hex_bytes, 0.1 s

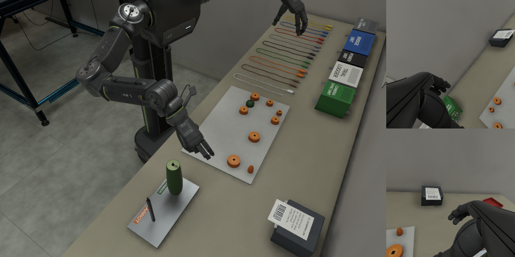R 34 628 494, 42 89 17, 38 0 -93, 64, tips 13 1 105, 20 77 105, 5 77 106, -9 33 55, -18 33 49. L 328 457 882, 0 100 0, -71 0 70, 81, tips 13 10 103, 18 -89 104, 3 -90 105, -11 -90 102, -24 -88 86. Base. Camera 828, 0 75 67, 100 0 0

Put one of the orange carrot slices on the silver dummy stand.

87180C8D785B7FF72A358800800800800800800800800800800800800800800800800800800800800800000800800800800800800800800800800800800800800800800800800
